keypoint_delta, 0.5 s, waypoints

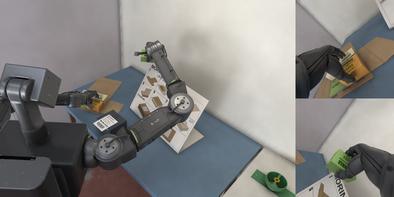R 24 569 1091, -7 89 45, 1 -46 89, 54, tips 13 7 105, 17 73 105, 3 73 105, -10 73 102, -23 74 91. L -278 861 1048, 12 93 36, -28 37 -88, 70, tips 13 2 105, 17 -80 106, 4 -81 106, -10 -81 102, -23 -82 89. Base. Camera 1709, 2 62 79, 100 -4 0

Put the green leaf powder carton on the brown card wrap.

R333603503499498479511527459t499517499i500491500m500496500r500499500l499498500 L471307575464498465502525468t500500500i500500500m500501500r500500500l500499500 B500500500
